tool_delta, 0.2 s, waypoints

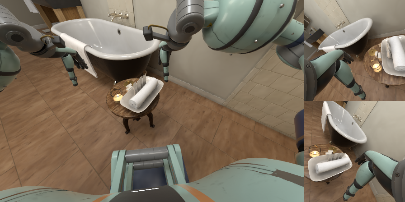R 47 232 359, 0 100 0, -10 0 99, 96, tips 15 -12 123, 21 106 124, 4 106 125, -13 107 122. L -302 255 362, 0 100 0, 10 0 -99, 96, tips 15 12 123, 21 -106 124, 4 -106 125, -13 -107 122. Camera 1002, 0 77 64, 100 0 0

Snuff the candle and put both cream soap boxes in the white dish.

R491498500 L506489506501500502496t500493501i500507501m500507500r500507500
